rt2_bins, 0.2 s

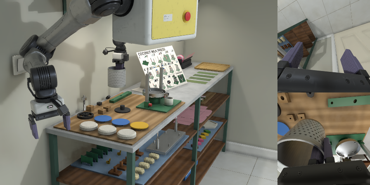R 538 -341 222, 0 1 -100, 39 -92 0, 6. L 56 447 228, -1 -9 -100, 30 95 -9, 94. Base. Camera -874 1055 668, 65 -71 -28, -74 -67 2

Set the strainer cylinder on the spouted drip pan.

0 119 90 131 128 127 144 255 128 128 128 128 128 128 0 128 128 128
